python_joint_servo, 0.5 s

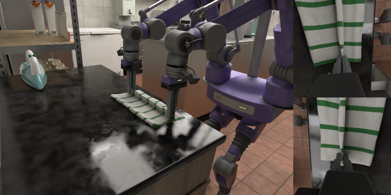R joints 3 26 107 1 80 -93, 515 -204 823, 1 0 -100, 100 0 1, 6. L joints -13 27 106 -3 80 -77, 511 52 825, 1 0 -100, -100 1 -1, 3. Torso joints 230. Camera 919 451 1140, -55 -73 -42, -81 58 4
right.servo_j([0.052, 0.448, 1.860, 0.013, 1.388, -1.620])
right.gripper.move(0.006)
left.servo_j([-0.226, 0.472, 1.844, -0.045, 1.392, -1.346])
left.gripper.move(0.003)
torso.move(0.230)

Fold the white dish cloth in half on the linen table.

right.servo_j([0.052, 0.455, 1.867, 0.014, 1.395, -1.621])
right.gripper.move(0.005)
left.servo_j([-0.221, 0.480, 1.855, -0.038, 1.398, -1.352])
left.gripper.move(0.004)
